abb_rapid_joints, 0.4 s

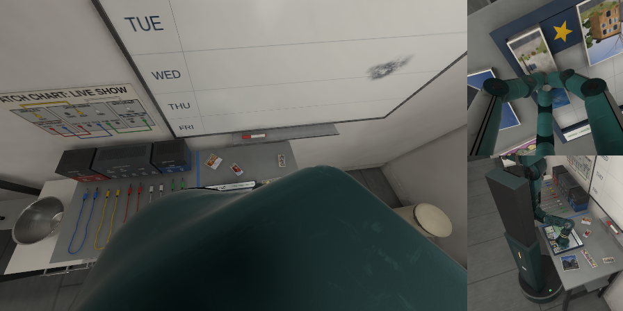R joints 79 -13 109 -33 -103 -91, 80 -198 861, 12 10 -99, 99 8 12, 5, tips 0 -9 151, 10 6 152, -10 6 152. Torso joints 811. Base. Head -39 63. Camera 79 -40 1686, 36 -29 -89, -63 -78 0
MoveAbsJ [78.6,-13.2,109.2,-33.0,-102.7,-90.9], vmax, fine, tool0;
g_MoveTo 4.5;
Set_thumb [0.0,-9.1,151.3];
Set_index [9.7,5.6,151.5];
Set_middle [-9.8,5.7,152.0];
Set_torso [811.1];
Set_base [0.0,0.0,0.0];
Set_head [-39.0,62.6];

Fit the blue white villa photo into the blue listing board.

MoveAbsJ [79.2,-12.9,108.8,-32.9,-102.3,-91.5], vmax, fine, tool0;
g_MoveTo 38.9;
Set_thumb [-1.0,19.9,131.2];
Set_index [-28.3,-13.4,115.5];
Set_middle [28.1,-16.3,116.1];
